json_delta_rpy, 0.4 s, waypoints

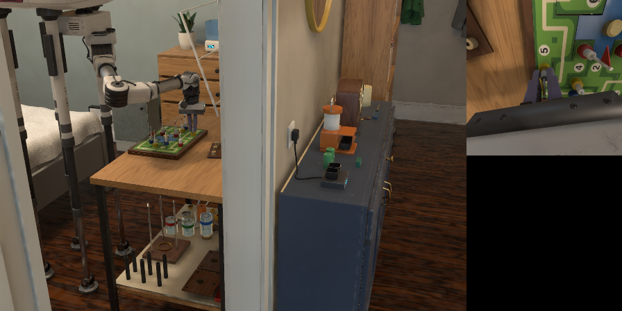R 638 50 38, 0 0 -100, -97 -24 0, 11. Base. Camera 1566 -1974 820, -32 87 -38, 94 34 -1

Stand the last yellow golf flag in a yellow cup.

{"arm": {"position": {"x": 0.3, "y": 0.2, "z": -5.0}, "rotation": {"roll": 0.1, "pitch": 0.0, "yaw": 0.0}, "grip": 0.08}}
